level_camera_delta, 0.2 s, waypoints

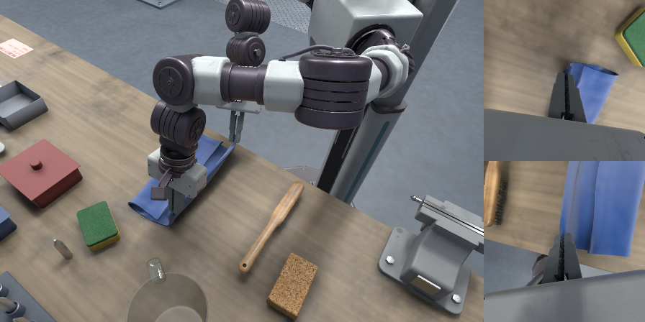R 8 595 561, -9 84 -54, -99 0 17, 4. L -114 596 359, -11 98 -19, -87 0 49, 3. Camera 652, 4 76 65, 100 -5 0

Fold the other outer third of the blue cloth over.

R468491516500500500502 L468491517500500500497
